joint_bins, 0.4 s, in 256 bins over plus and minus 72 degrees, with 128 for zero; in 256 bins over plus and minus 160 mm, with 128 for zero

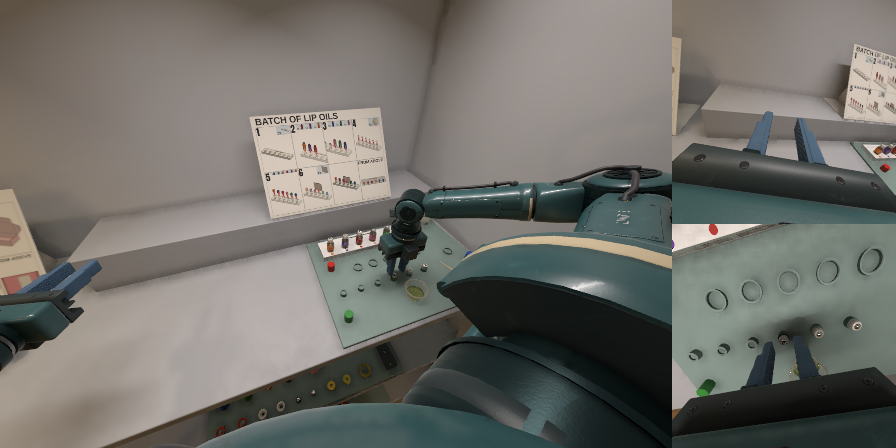R joints 72 91 -93 114 81 -71 42, 328 -440 55, 0 0 -100, -31 -95 0, 27. L joints -61 135 33 118 -36 -43 -36, 562 141 244, 86 -50 -14, -50 -86 0, 32. Torso joints 416. Base. Head -37 38. Camera 98 -53 537, 63 -48 -61, -61 -79 0

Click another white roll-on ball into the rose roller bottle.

125 127 126 126 126 132 128 63 128 128 128 128 128 128 128 74 128 128 128 128 128 128
